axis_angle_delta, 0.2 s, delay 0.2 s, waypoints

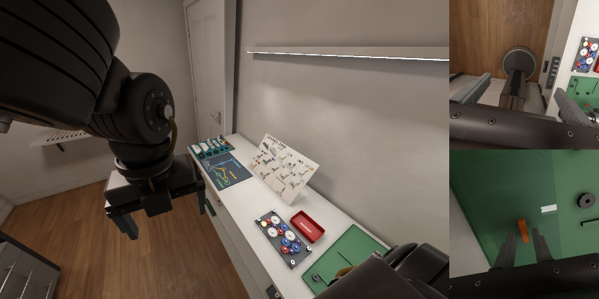R -21 -661 44, 0 0 -100, 99 14 0, 28. L 316 -1 537, 0 0 -100, 0 -100 0, 110. Base. Head -23 34. Camera 132 -35 799, 76 -32 -57, -39 -92 0

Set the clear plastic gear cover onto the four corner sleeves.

right position: 0.1 0.0 -1.9; rotation: -0.82 0.54 -0.18 0.2
left position: 0.0 0.0 0.0
base: 0.0 0.0 0.0
head: -0.5 0.5
